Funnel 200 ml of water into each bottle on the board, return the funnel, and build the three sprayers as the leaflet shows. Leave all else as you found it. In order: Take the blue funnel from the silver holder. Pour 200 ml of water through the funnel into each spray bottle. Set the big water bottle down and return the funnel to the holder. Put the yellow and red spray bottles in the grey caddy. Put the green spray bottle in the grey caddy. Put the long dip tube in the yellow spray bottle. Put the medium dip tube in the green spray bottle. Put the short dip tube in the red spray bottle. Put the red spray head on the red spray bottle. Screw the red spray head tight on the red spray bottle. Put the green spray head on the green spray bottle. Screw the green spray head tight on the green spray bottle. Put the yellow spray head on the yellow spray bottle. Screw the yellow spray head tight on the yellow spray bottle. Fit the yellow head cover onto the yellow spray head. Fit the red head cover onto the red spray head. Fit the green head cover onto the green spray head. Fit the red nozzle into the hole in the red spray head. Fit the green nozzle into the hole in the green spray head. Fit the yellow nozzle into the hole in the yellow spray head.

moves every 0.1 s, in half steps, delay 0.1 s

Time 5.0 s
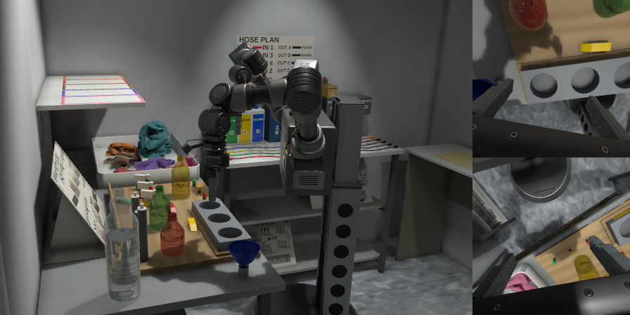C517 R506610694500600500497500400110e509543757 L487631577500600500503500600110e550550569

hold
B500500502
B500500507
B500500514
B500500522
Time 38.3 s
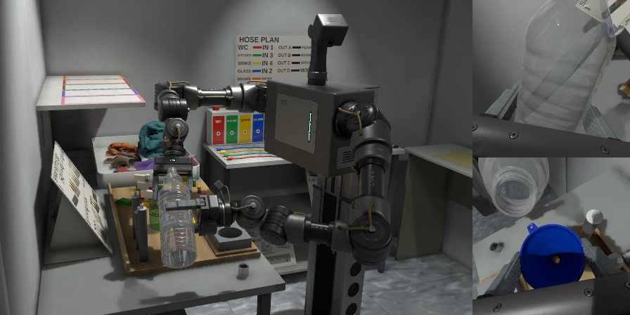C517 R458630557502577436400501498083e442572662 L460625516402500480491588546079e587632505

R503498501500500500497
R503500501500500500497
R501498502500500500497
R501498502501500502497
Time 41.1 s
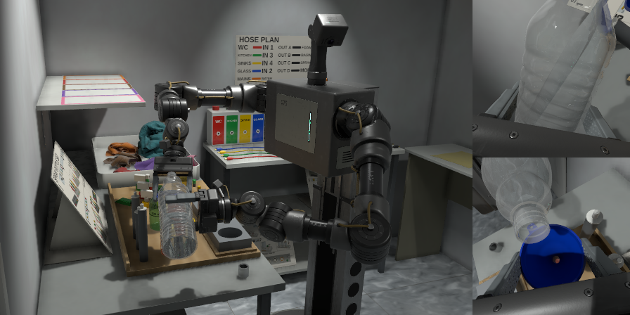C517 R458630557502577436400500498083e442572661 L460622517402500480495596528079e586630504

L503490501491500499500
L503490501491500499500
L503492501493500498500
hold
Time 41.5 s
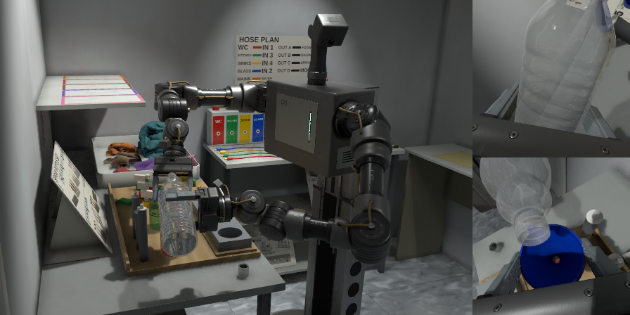C517 R458631557502577436400500498083e442572661 L460621517402500480495597523079e586630504

hold
R501498504500500500497
R501498504500500500497
hold
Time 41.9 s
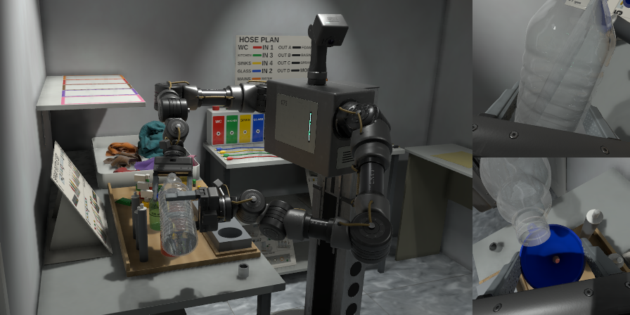C517 R458631557502577436400500498083e442572661 L460621517402501480496597523079e586629503

R503498501500500500497
R503498501500500500497
R503498501500500500497
R501498502498500501497
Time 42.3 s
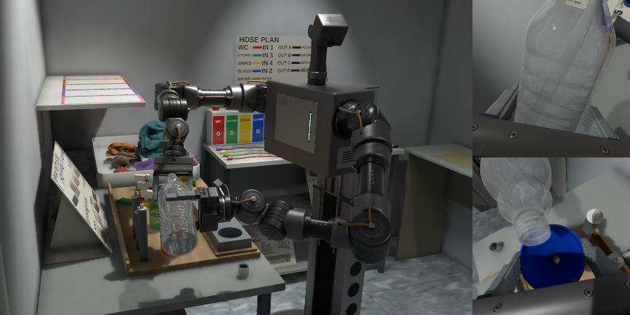C517 R458631557502577436400500498083e442572661 L460621516402501480496597523079e586629503

R501498502498500501497 L501494502
R501498502500500500497
R501498502500500500497
hold
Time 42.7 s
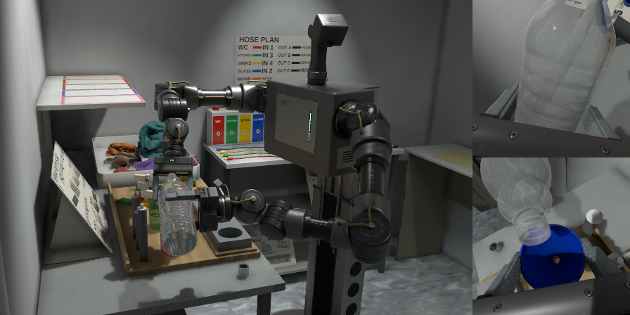C517 R458630557502577436400500498083e442572662 L460621517402501480496597523079e586629503

L503494501
R503498501500500500497 L503492503
R503498501500500500497
R503498501500500500497
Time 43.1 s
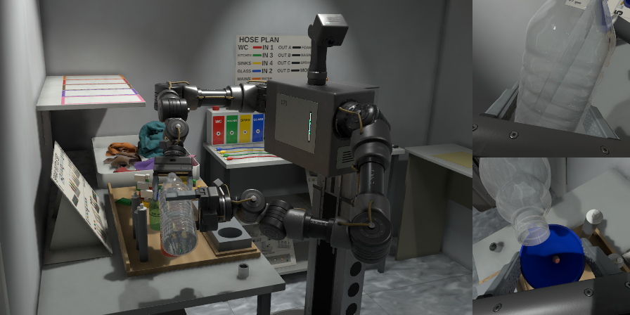C517 R458630557502577436400500497083e442572662 L460621517402501480496597523079e586629503

R501498502500500500497
R501498502500500500497
hold
hold
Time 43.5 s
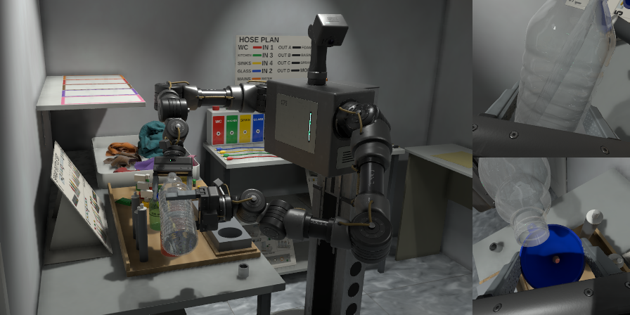C517 R458630557502577436400500498083e442572661 L460621517402501480496597523079e586629503

R503498503500500500497
R503498503500500500497
R501498502500500500497
R501498502500500500497
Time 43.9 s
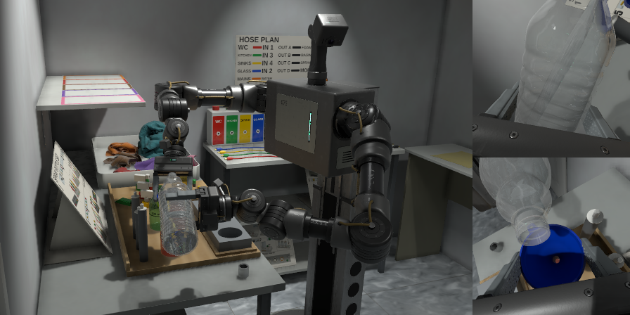C517 R458630557502577436400501498083e442572661 L460621517402501480496597523079e586629503

hold
hold
R501498502498500501497
hold
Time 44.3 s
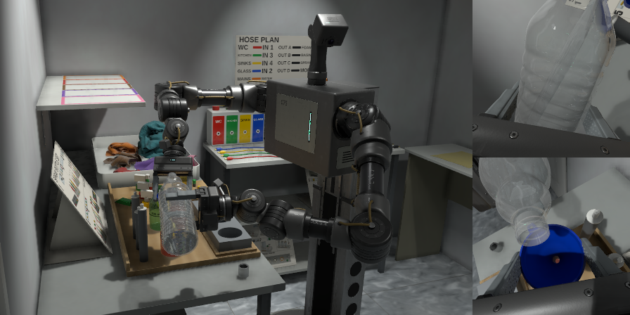C517 R458630557502577436400501497083e442572661 L460621517402501480496597523079e586629503

R501500502500500500497
R503500501500500500497
R503498501
R503498501500500500497
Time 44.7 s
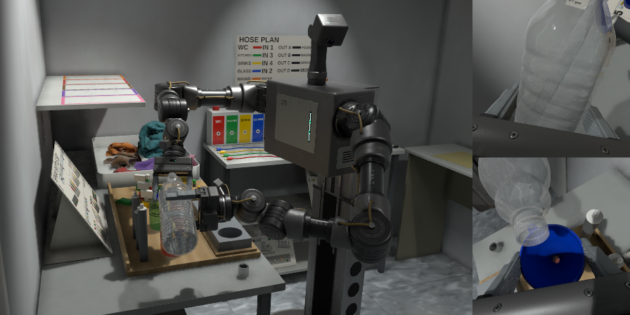C517 R458631557502577436400500497083e442573662 L460621517402501480496597523079e586629503

R501498502500500500497
hold
hold
hold
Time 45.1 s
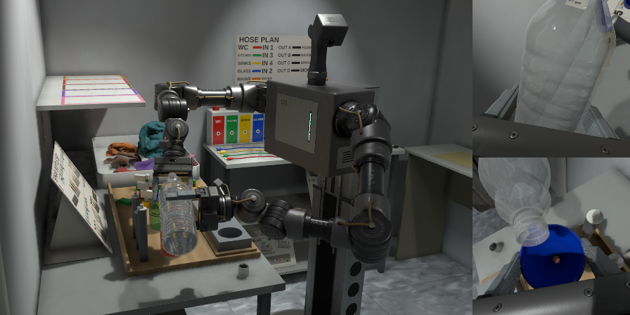C517 R458631557502577436400501497083e442573661 L460621517402501480496597523079e586629503

R501498504500500500497
R501498504500500500497
hold
R503498501501500502497
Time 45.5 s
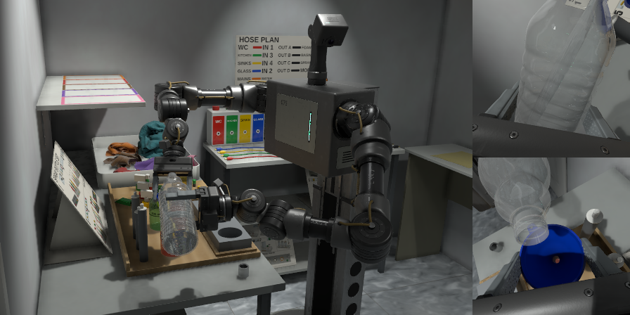C517 R458631557502577436400501497083e442573662 L460621517402501480496597523079e586629503

R503498501501500502497
R503498501500500500497
hold
hold
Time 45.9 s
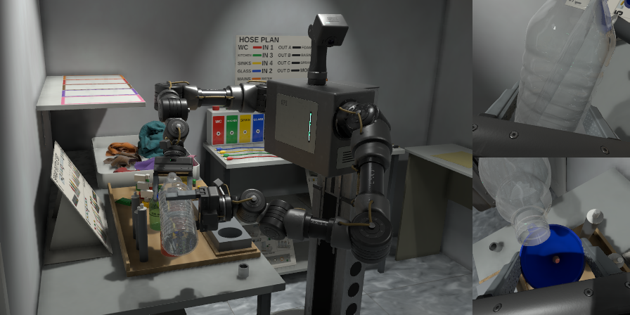C517 R458631557502577436400500497083e442572661 L460621517402501480496597523079e586629503

R501498502
hold
hold
L501496502496500499500
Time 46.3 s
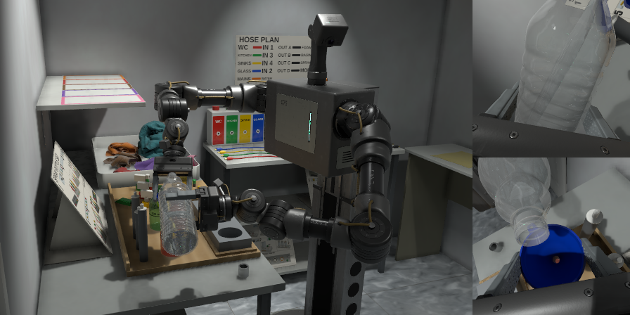C517 R458631557502577436400500498083e442572661 L460621517402501480496597523079e586629503

hold
L501494502
hold
L503492501496500499500
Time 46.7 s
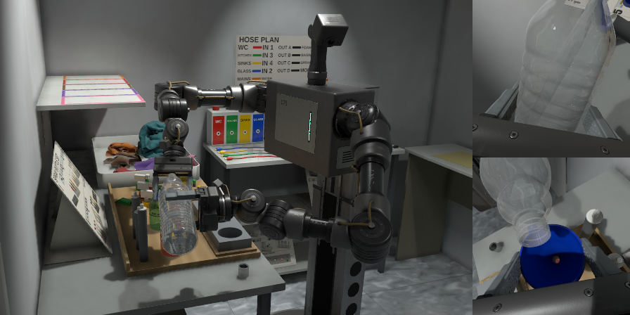C517 R458631557502577436400500497083e442572661 L460621517402501480496598522079e586629503

L503492501494500500500
L501492502494500500500
R501498502498500501497 L501492502496500499500
R501498502498500501497 L501492502496500499500
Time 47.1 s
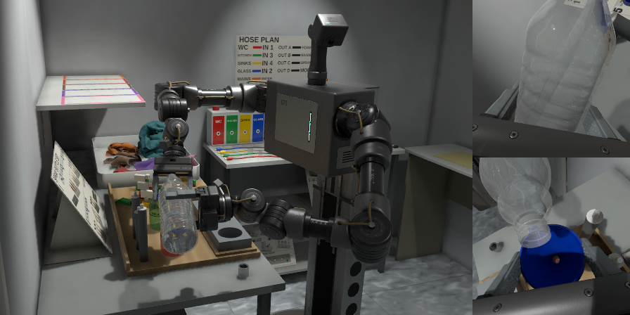C517 R458631557502577436400500497083e442572661 L460621516402500480496598519079e586629503

R501498502500500500497 L501492502494500500500
R503498501500500500497 L503492501494500500500
L503492501496500499500
R503498503500500500497 L503492501496500499500
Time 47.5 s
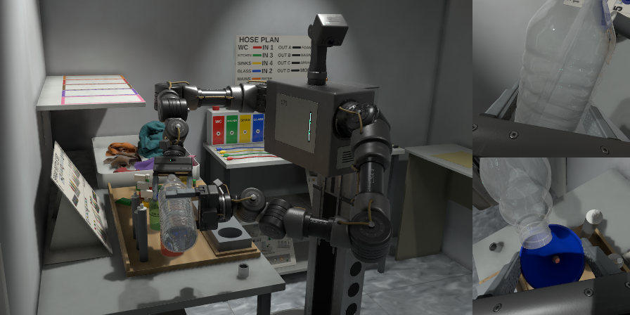C517 R458631557502577436400500497083e442573661 L460620516402500480497599517079e586628503

R501498504500500500497 L501492502496500499500
L503492501496500499500
L503492501496500499500
hold
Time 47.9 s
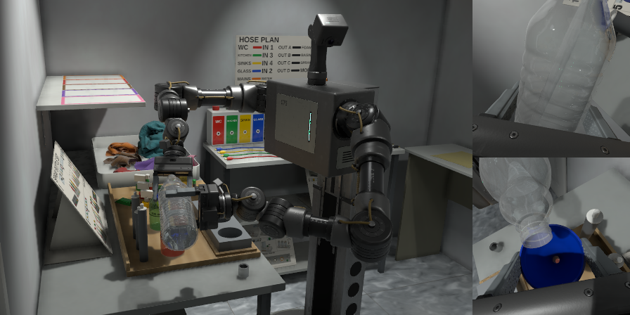C517 R458631557502577436400500497083e442572662 L460619516402500480497599515079e586628503

hold
R501498502500500500497
R501498502500500500497
hold
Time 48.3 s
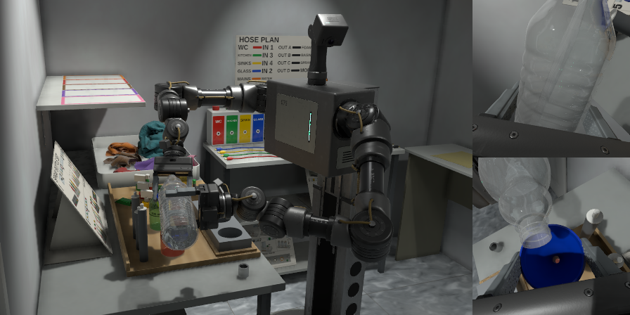C517 R458631557502577436400500497083e442572662 L460619516402500480497599514079e586628502

R503498501
R503498501500500500497
R503498501500500500497
R501498502500500500497
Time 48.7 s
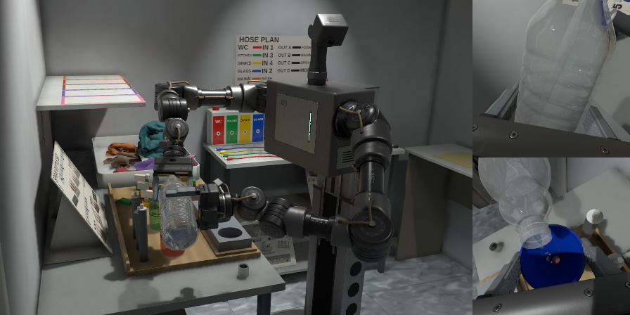C517 R458631557502577436400501497083e442572661 L460619516402500480497599514079e586628502

R501498502500500500497
hold
hold
R503498501498500501497
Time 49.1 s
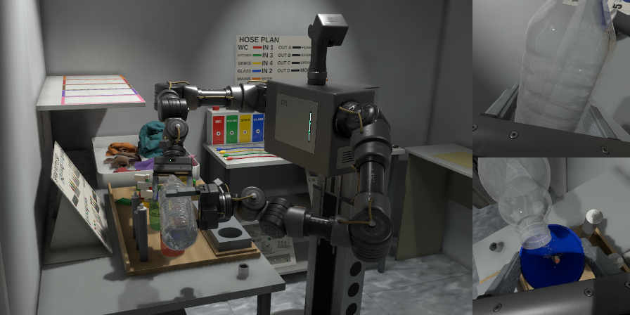C517 R458631557502577436400501497083e442572661 L460619516402500480497599514079e586628502

R503498501498500501497
R501498504500500500497
hold
R501498502
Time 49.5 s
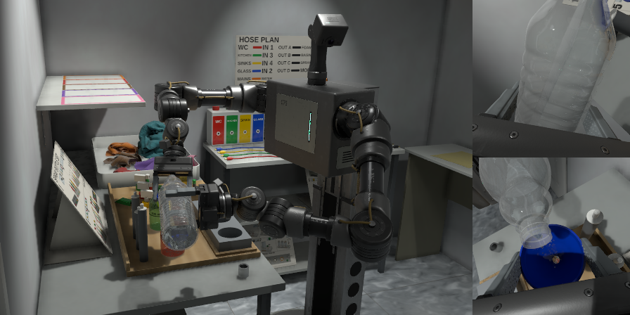C517 R458630557502577436400501497083e442573662 L460619516402500480497599514079e586628502

hold
hold
hold
hold
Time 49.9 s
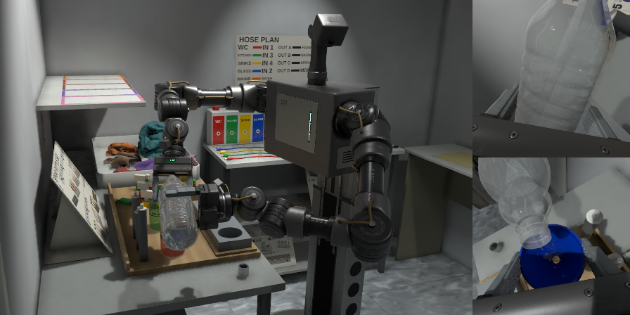C517 R458630557502577436400501497083e442572662 L460619516402500480497599514079e586628502

R503498501500500500497
R503498501500500500497
R501498502500500500497
R501498502499500503497
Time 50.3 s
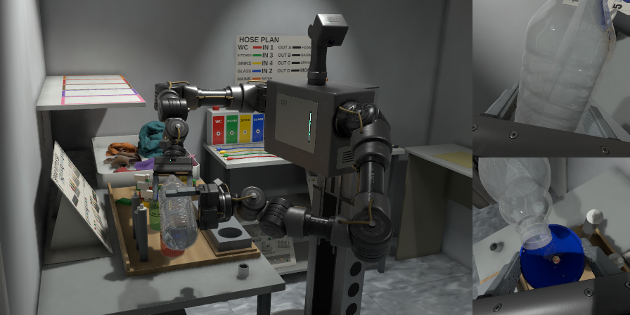C517 R458630557502577436400501497083e442572661 L460619516402500480497599514079e586628502

hold
R503498503500500500497
R501498502500500500497
R501498502
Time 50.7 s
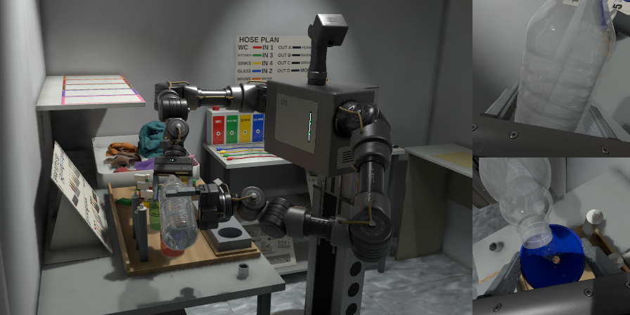C517 R458630557502577436400500497083e442572661 L460619516402500480497599514079e586628502

hold
hold
hold
hold
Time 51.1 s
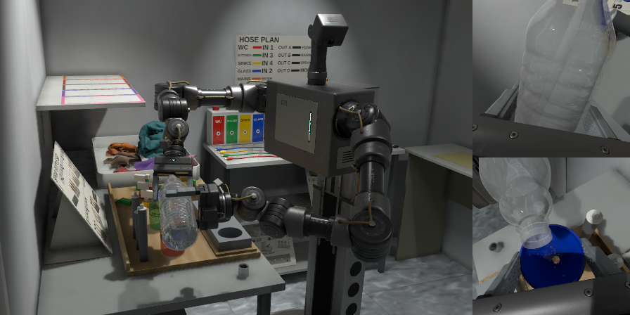C517 R458630557502577436400500497083e442572662 L460619516402500480497599514079e586628502

hold
hold
hold
hold
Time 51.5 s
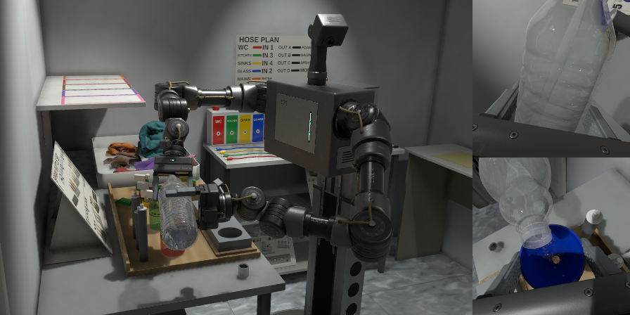C517 R458630557502577436400500497083e442572662 L460619516402500480497599514079e586628502

hold
hold
R503498501500500500497
R503498501500500500497
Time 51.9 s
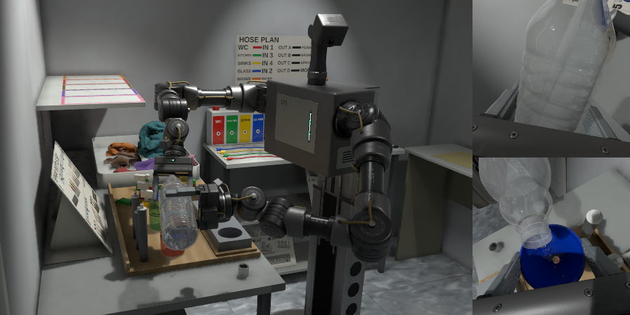C517 R458630557502577436400500497083e442572661 L460619516402500480497599514079e586628502

R501498502500500500497
R501498502500500500497
hold
hold
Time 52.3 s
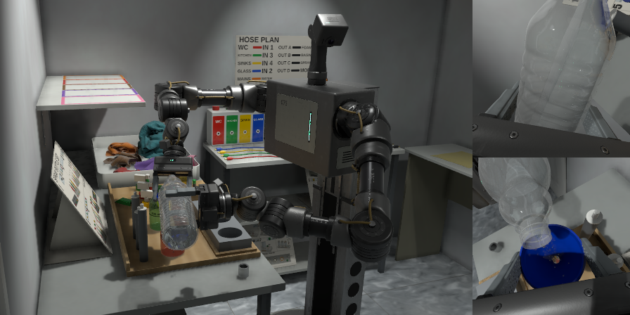C517 R458630557502577436400500497083e442572661 L460619516402500480497599514079e586628502

R503498501500500500497
R503498501500500500497
R501498504500500500497
R501498504500500500497
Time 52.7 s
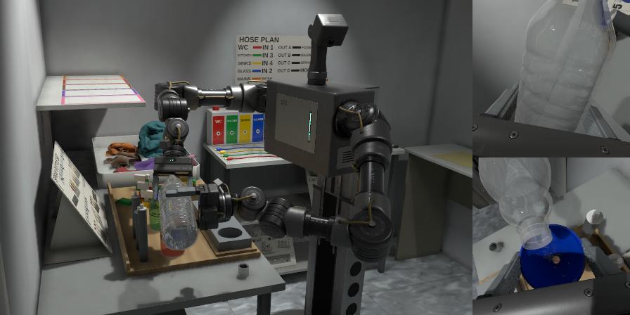C517 R458630557502577436400500497083e442572661 L460619516402500480497599514079e586628502

hold
hold
R503500501500500500497
R503500501500500500497
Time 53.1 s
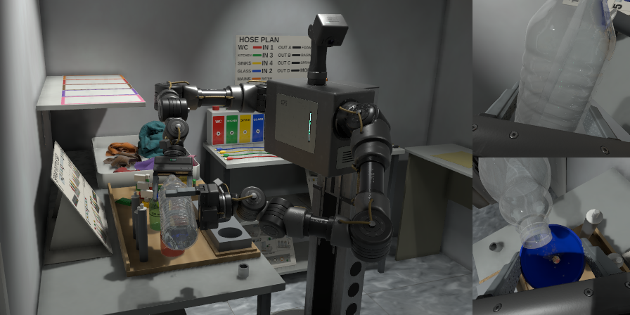C517 R458630557502577436400500497083e442572661 L460619516402500480497599514079e586628502

R501498502500500500497
R501498502498500501497
hold
R503498501500500500497
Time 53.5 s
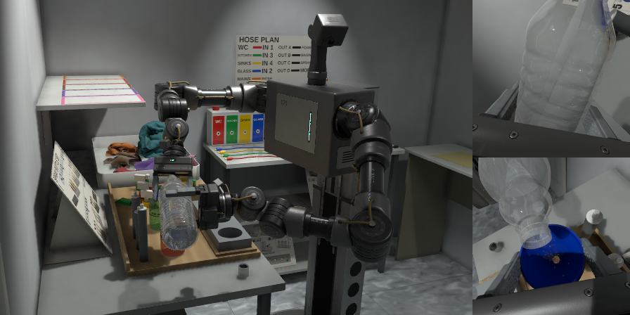C517 R458631557502577436400500497083e442572661 L460619516402500480497599514079e586628502

R501498502500500500497
hold
hold
L501494502496500499500
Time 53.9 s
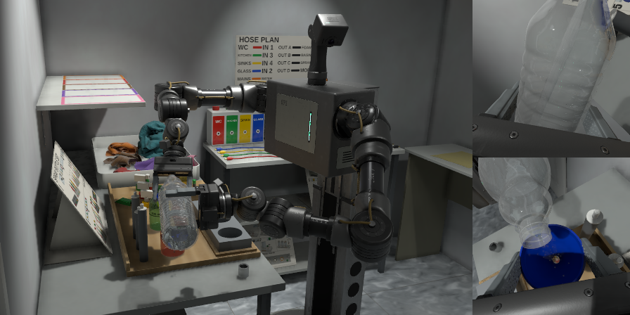C517 R458631557502577436400500497083e442573662 L460619516402500480497599514079e586628502

L503492501
R503498501500500500497 L502490499494500500500
R503498501500500500497 L502490499494500500500
R503498501500500500497 L502490499493500498500
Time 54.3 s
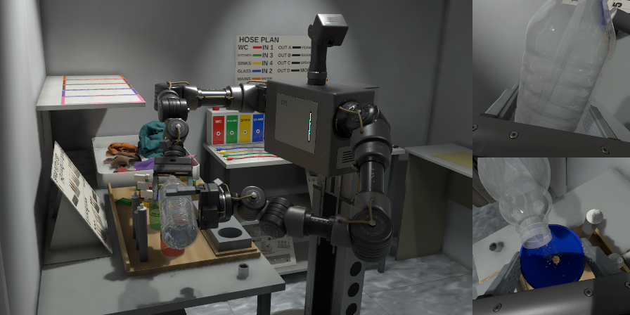C517 R458631557502577436400500497083e442573661 L460619516402500480498599511079e586627502

R501498502500500500497 L502490499493500498500
R501498502500500500497
L501492502
L501492502498500501500e498492494
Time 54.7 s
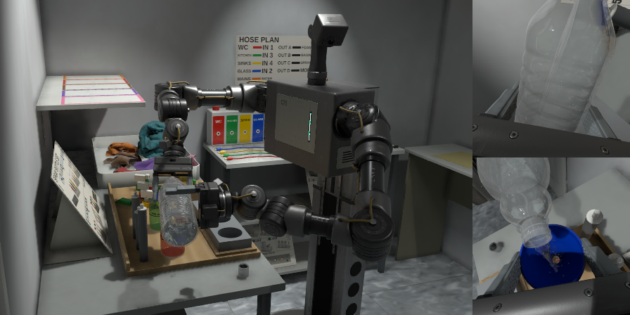C517 R458631557502577436400500497083e442573661 L460618516402501480499600508079e586626502

R503498501500500500497
hold
hold
R501498504
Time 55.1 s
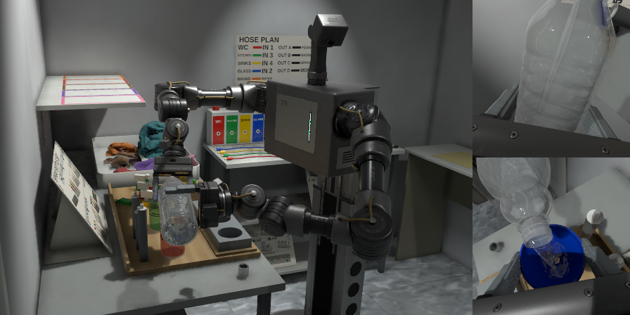C517 R458631557502577436400500497083e442573661 L460618516402500480499600508079e586626501

hold
hold
hold
hold
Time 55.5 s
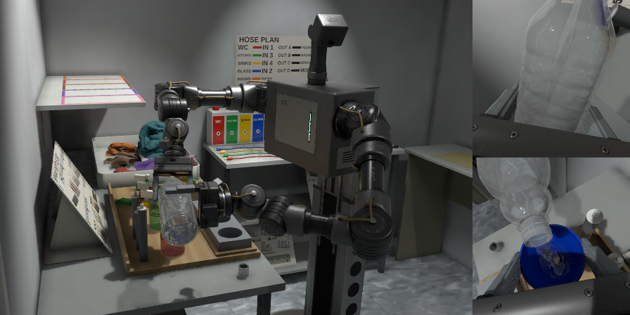C517 R458631557502577436400500497083e442573661 L460618516402500480499600508079e586626501

hold
hold
hold
hold
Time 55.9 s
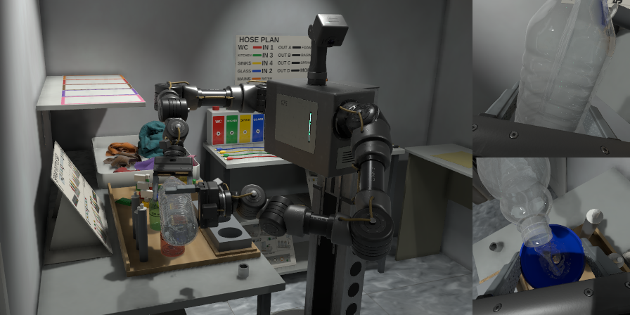C517 R458631557502577436400500497083e442573661 L460618516402500480499600508079e586626501

hold
hold
hold
R501498502500500500497
